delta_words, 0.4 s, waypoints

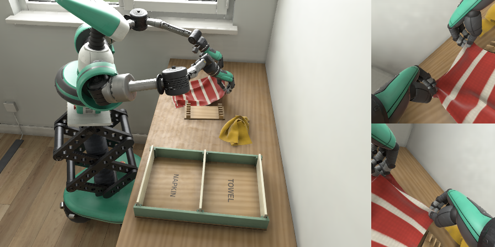R 204 896 1293, 10 100 2, 97 -10 24, 0, tips 16 45 122, 19 59 126, 4 58 126, -12 51 122, -28 53 109. L 169 894 1465, 9 100 -2, -97 10 20, 0, tips 16 -48 121, 20 -57 126, 4 -52 124, -13 -50 121, -27 -52 110. Base. Camera 975, 0 66 75, 100 0 0

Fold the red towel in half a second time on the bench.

R up 2 tipaway 0t505532481i500475489m501488494r500501500l500500500 L up 1 away 1 tipaway 0t504470481i499524489m501507496r500499500l499499500 B500500500
